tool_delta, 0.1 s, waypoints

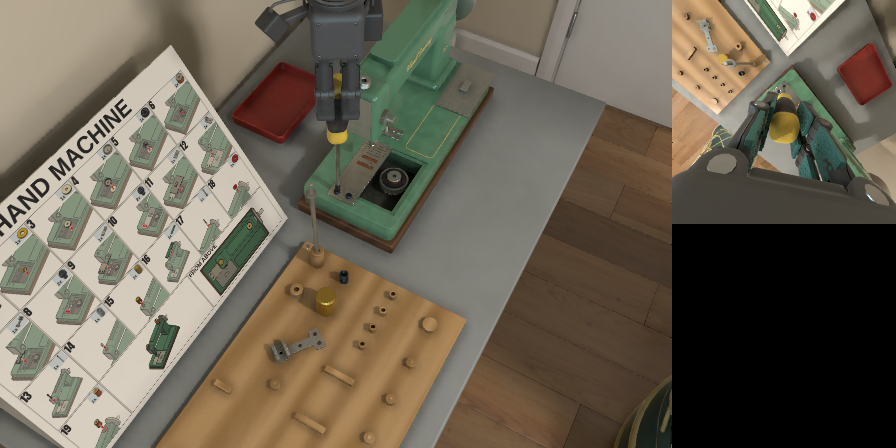R -3 600 606, 0 100 0, -3 0 100, 28. Base. Camera 840, -1 82 57, 100 1 0

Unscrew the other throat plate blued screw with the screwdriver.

R500501500501500450472 B500500500
